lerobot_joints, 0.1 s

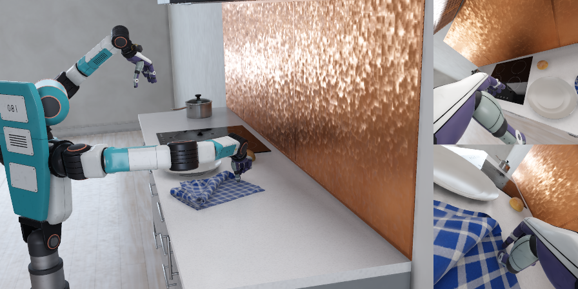R joints 103 65 -106 71 116 -41 -29, 646 -436 926, 11 5 -99, 91 39 12, 0, tips 16 38 120, 16 61 122, 6 36 87, -8 31 78, -19 33 70. L joints 127 4 -67 61 73 -106 54, 560 -52 1315, 0 0 -100, -100 0 0, 93, tips 15 10 122, 21 -103 119, 4 -105 123, -13 -106 119, -28 -102 98. Torso joints 335. Camera -1073 -1524 1615, 79 55 -26, 56 -83 -5
{"right_j1.pos": 102.6, "right_j2.pos": 65.2, "right_j3.pos": -105.7, "right_j4.pos": 70.5, "right_j5.pos": 115.9, "right_j6.pos": -41.5, "right_j7.pos": -29.1, "right_grip.pos": 0, "right_thumb_x.pos": 16.0, "right_thumb_y.pos": 37.5, "right_thumb_z.pos": 120.4, "right_index_x.pos": 15.9, "right_index_y.pos": 61.2, "right_index_z.pos": 122.1, "right_middle_x.pos": 6.0, "right_middle_y.pos": 36.4, "right_middle_z.pos": 86.8, "right_ring_x.pos": -8.3, "right_ring_y.pos": 31.5, "right_ring_z.pos": 77.7, "right_little_x.pos": -18.5, "right_little_y.pos": 32.5, "right_little_z.pos": 69.9, "left_j1.pos": 126.8, "left_j2.pos": 3.8, "left_j3.pos": -67.4, "left_j4.pos": 60.7, "left_j5.pos": 73.4, "left_j6.pos": -106.2, "left_j7.pos": 53.5, "left_grip.pos": 100, "left_thumb_x.pos": 15.0, "left_thumb_y.pos": 9.7, "left_thumb_z.pos": 122.0, "left_index_x.pos": 21.2, "left_index_y.pos": -103.4, "left_index_z.pos": 119.1, "left_middle_x.pos": 4.0, "left_middle_y.pos": -104.9, "left_middle_z.pos": 122.9, "left_ring_x.pos": -12.5, "left_ring_y.pos": -105.6, "left_ring_z.pos": 119.4, "left_little_x.pos": -28.4, "left_little_y.pos": -101.5, "left_little_z.pos": 98.4, "t1.pos": 335.3}

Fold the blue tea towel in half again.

{"right_j1.pos": 102.4, "right_j2.pos": 64.6, "right_j3.pos": -106.1, "right_j4.pos": 69.8, "right_j5.pos": 115.6, "right_j6.pos": -41.7, "right_j7.pos": -28.4, "right_grip.pos": 9, "right_thumb_x.pos": 14.1, "right_thumb_y.pos": 25.0, "right_thumb_z.pos": 123.1, "right_index_x.pos": 15.9, "right_index_y.pos": 62.2, "right_index_z.pos": 122.1, "right_middle_x.pos": 6.0, "right_middle_y.pos": 36.5, "right_middle_z.pos": 87.0, "right_ring_x.pos": -8.4, "right_ring_y.pos": 31.1, "right_ring_z.pos": 76.8, "right_little_x.pos": -18.4, "right_little_y.pos": 32.7, "right_little_z.pos": 71.2, "left_j1.pos": 126.8, "left_j2.pos": 3.6, "left_j3.pos": -67.4, "left_j4.pos": 60.6, "left_j5.pos": 73.4, "left_j6.pos": -106.2, "left_j7.pos": 53.5, "left_grip.pos": 100, "left_thumb_x.pos": 15.0, "left_thumb_y.pos": 9.7, "left_thumb_z.pos": 122.0, "left_index_x.pos": 21.2, "left_index_y.pos": -103.4, "left_index_z.pos": 119.1, "left_middle_x.pos": 4.0, "left_middle_y.pos": -104.9, "left_middle_z.pos": 122.9, "left_ring_x.pos": -12.5, "left_ring_y.pos": -105.6, "left_ring_z.pos": 119.4, "left_little_x.pos": -28.4, "left_little_y.pos": -101.5, "left_little_z.pos": 98.4, "t1.pos": 335.0}
